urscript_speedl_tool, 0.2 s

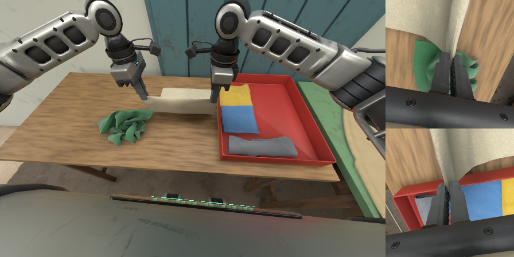R 70 310 314, -5 100 -6, 5 6 100, 5. L -166 311 329, 10 99 -7, -6 -7 -100, 4. Base. Head 5 58. Camera 1270, 0 85 53, 100 0 0

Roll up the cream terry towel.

speedl(in_tool([-0.006, -0.123, 0.127, 0.36, 0.02, 0.02]), a=5) # right
rq_move(241) # right
speedl(in_tool([-0.013, 0.125, 0.128, -0.38, 0.00, -0.03]), a=5) # left
rq_move(242) # left
set_base([0.000, 0.000, 0.00])
set_head([0.00, 0.00])
